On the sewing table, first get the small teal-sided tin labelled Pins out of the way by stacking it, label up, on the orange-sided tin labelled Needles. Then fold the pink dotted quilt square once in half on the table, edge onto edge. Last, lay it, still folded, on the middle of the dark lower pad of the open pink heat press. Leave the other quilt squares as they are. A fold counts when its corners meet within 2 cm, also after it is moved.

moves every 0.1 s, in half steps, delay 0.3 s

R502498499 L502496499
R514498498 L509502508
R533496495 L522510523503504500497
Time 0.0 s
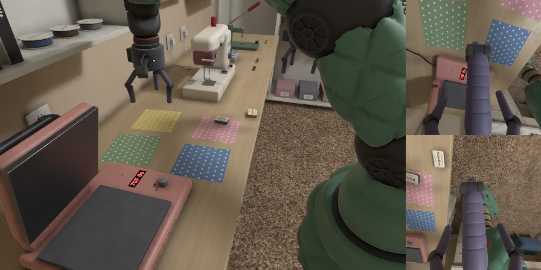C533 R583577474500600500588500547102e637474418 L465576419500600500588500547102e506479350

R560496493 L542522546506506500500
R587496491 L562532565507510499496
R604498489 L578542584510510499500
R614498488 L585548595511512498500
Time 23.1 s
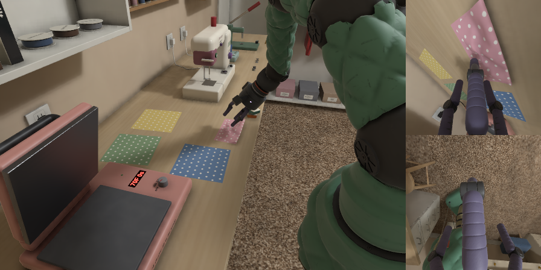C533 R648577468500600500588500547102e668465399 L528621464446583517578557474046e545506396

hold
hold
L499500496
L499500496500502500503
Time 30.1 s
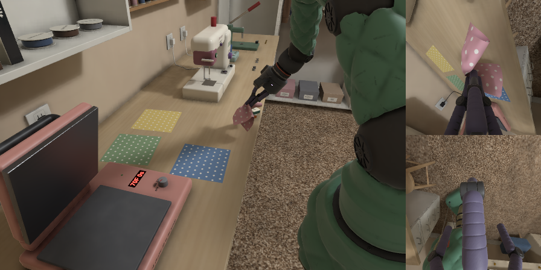C533 R648577468500600500588500547102e668465399 L543603461446583516579556476004e553493390

hold
hold
hold
hold
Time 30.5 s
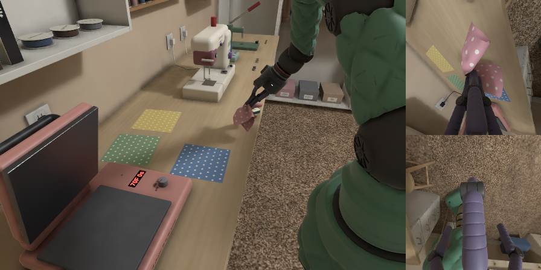C533 R648577468500600500588500547102e668465399 L543603461446583516579556476004e553493390

hold
hold
hold
hold
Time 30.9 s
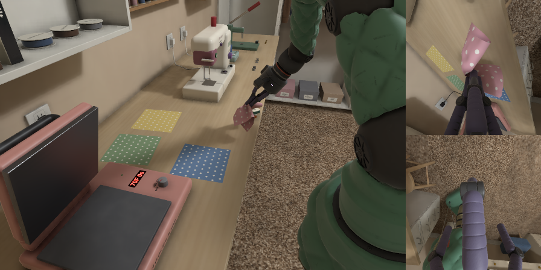C533 R648577468500600500588500547102e668465399 L543603461446583516579556476004e554493390

L488488484
L472480468501498502500
L453466446
L434456427501496502500
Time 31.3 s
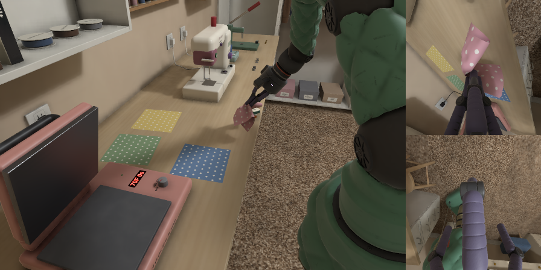C533 R648577468500600500588500547102e668465399 L543603461446583516579556476004e553493390

L424450415500496503500
L417448408500496503500
L415454405500494503500
L413460403500494503500
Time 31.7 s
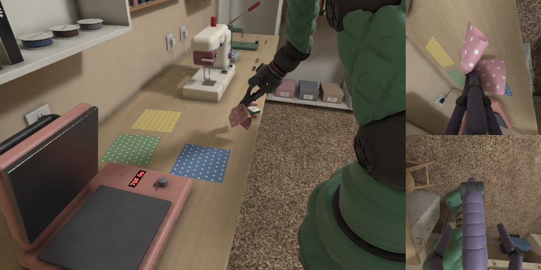C533 R648577468500600500588500547102e668465399 L535598453445582517579557477004e549488385

L411470400500494503500
L409478399
L409486399501496504500
L409492399501494504500
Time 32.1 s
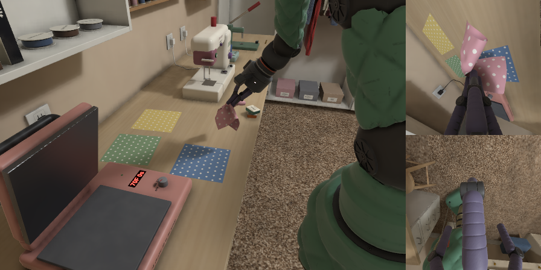C533 R648577468500600500588500547102e668465399 L522591439444581515579558479004e540479373

L409496399e450482433
L409496399500494503500e451482434
L408496397498494504500
L408496397
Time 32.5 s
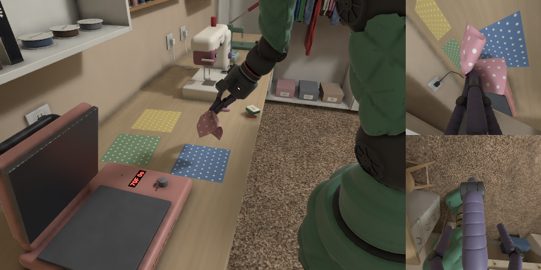C533 R648577468500600500588500547102e668465399 L507590423442580515578560481004e532474360

L408498397501496504500
L408496397501496504500
L409496399501494504500
L409496399
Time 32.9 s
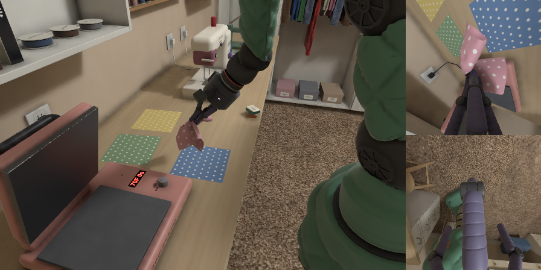C533 R647577468500600500588500547102e668465400 L493590408441579513578561483004e524471349

L409498399500494503500
L411498397
L411496397500494503500
L411496397501496504500
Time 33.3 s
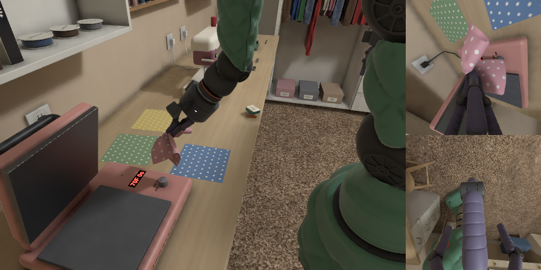C533 R647576468500600500588500547102e668465400 L478589392439578512577562485004e519470336

L409496399501494504500
L409496399
L409496399500494503500
L409496399498494504500
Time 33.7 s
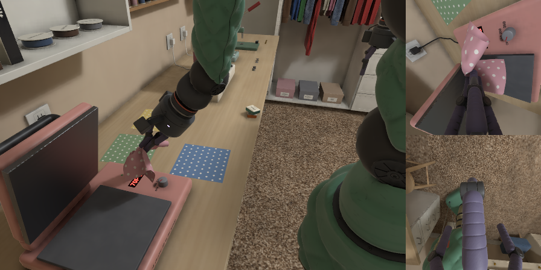C533 R647576468500600500588500547102e668465400 L464589377438577511576563487004e517469325

L412496399
L417496405501496504500
L429496418501496504500
L448496437
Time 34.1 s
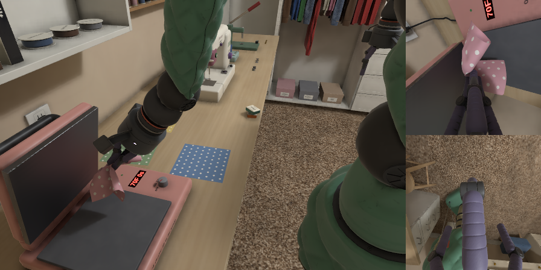C533 R647576468500600500588500547102e668465400 L449589361436576509576564489004e516469317

L467496459
hold
L495498491
hold
